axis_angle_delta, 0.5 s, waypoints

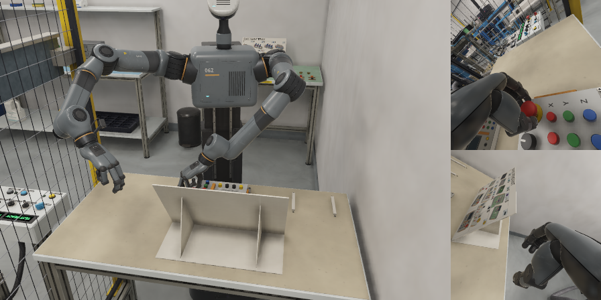R 622 -400 267, 0 0 -100, 66 75 0, 51, tips 16 13 124, 27 81 125, 6 81 125, -13 40 66. L 368 -159 66, 0 0 -100, -21 98 0, 30, tips 19 -23 123, 26 -69 125, 6 -68 124, -14 -43 56. Camera 1590 -121 863, -89 7 -45, 8 100 0

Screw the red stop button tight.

right position: 0.0 0.0 0.0; rotation: -0.18 0.06 -0.98 0.3; thumb: 0.0 0.1 0.0; index: 0.0 -0.1 0.0; middle: 0.0 0.0 0.0; ring: 0.0 0.0 0.0
left position: 0.3 0.0 -0.1; rotation: -0.01 0.01 -1.00 21.9; gripper: 1.5; thumb: -0.5 -1.1 -0.2; index: -0.1 0.8 -0.2; middle: 0.0 0.4 -0.1; ring: 0.0 0.0 0.0
